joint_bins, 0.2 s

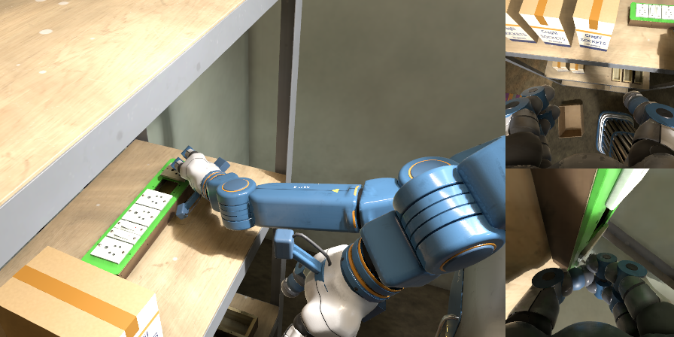R joints -46 113 -93 47 8 40 61, 730 -31 54, 75 -60 -28, 51 26 82, 0, tips 0 -7 107, 16 5 110, -16 6 110. L joints -106 12 -134 132 12 14 57, 398 359 209, 57 10 -82, 17 -98 0, 84, tips 0 54 116, 15 -53 117, -15 -52 117. Torso joints 339. Camera 317 678 674, 29 -74 -61, -93 -36 0

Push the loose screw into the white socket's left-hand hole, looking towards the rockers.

132 130 128 120 118 135 131 0 128 128 128 128 128 128 128 128 128 129 127 129 128 127 127 128 188 128 128 128 128 128 128 128 128 128 129
